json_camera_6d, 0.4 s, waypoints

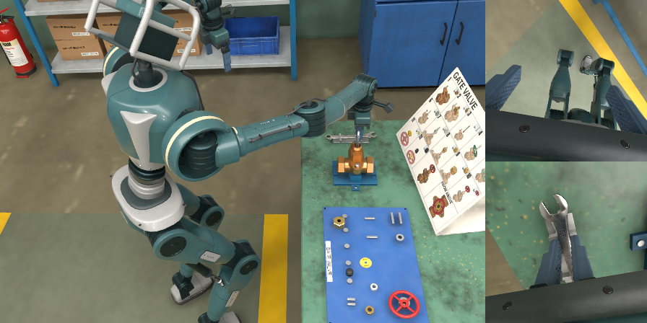R 396 -94 1661, 9 68 73, -9 73 -68, 14. L -79 -332 1582, 9 68 72, 53 58 -62, 110. Base. Camera 1196, -9 -68 -72
{"right": {"position": [0.396, -0.094, 1.661], "rotation": [0.992, 0.001, -0.125, -0.086, 0.732, -0.676], "gripper": 0.014}, "left": {"position": [-0.079, -0.332, 1.582], "rotation": [0.844, -0.441, 0.306, 0.529, 0.582, -0.618], "gripper": 0.110}, "base": [0.000, 0.000, 0.000]}

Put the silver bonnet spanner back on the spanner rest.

{"right": {"position": [0.396, -0.092, 1.663], "rotation": [0.992, 0.000, -0.125, -0.085, 0.731, -0.677], "gripper": 0.000}, "left": {"position": [-0.079, -0.332, 1.582], "rotation": [0.844, -0.441, 0.307, 0.529, 0.582, -0.618], "gripper": 0.110}, "base": [0.000, 0.000, 0.000]}
